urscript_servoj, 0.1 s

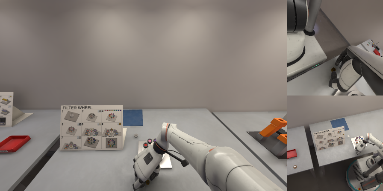R joints -5 -18 143 8 90 -156, 259 130 8, -1 0 -100, -49 87 0, 14, tips 24 41 155, 24 92 157, 8 62 105, -14 57 94, -30 55 85. Torso joints 384. Base. Camera 31 154 629, 88 -2 -47, -3 -100 0
servoj([-0.0847, -0.3142, 2.4987, 0.1373, 1.5701, -2.7252])
rq_move(228)
set_thumb([0.024, 0.041, 0.155])
set_index([0.024, 0.092, 0.157])
set_middle([0.008, 0.062, 0.105])
set_ring([-0.014, 0.057, 0.094])
set_little([-0.030, 0.055, 0.085])
set_torso([0.384])
set_base([0.000, 0.000, 0.0000])

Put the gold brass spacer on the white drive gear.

servoj([-0.0857, -0.3017, 2.5091, 0.1527, 1.5439, -2.7294])
rq_move(229)
set_index([0.025, 0.091, 0.156])
set_ring([-0.014, 0.058, 0.094])
set_little([-0.030, 0.055, 0.084])
set_base([0.000, 0.000, 0.0002])
